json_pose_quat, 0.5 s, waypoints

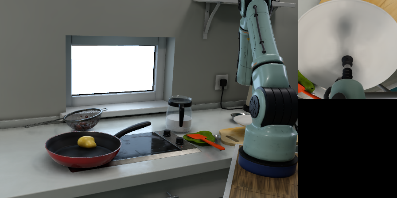R 297 -523 60, 0 0 -100, -98 -17 0, 0. Camera 318 1025 497, 29 -93 -23, -95 -30 5
{"arm": {"position": [0.297, -0.523, 0.060], "rotation": [0.001, -0.766, 0.642, -0.002], "gripper": 0.000}}

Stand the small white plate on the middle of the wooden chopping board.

{"arm": {"position": [0.288, -0.516, 0.050], "rotation": [-0.001, -0.766, 0.643, 0.002]}}
